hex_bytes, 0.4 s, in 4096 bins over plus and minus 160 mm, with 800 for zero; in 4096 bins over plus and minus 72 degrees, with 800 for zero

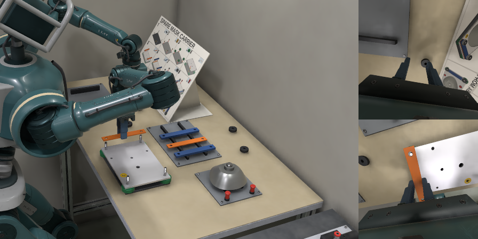R -130 921 1468, 1 100 0, 44 0 -90, 21. L -125 940 1776, 0 100 0, 94 0 34, 42. Base. Camera 1002, 3 50 86, 100 -6 0

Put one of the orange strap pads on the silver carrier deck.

7F77F78A1800800800FF08008008008008008009D2800800800
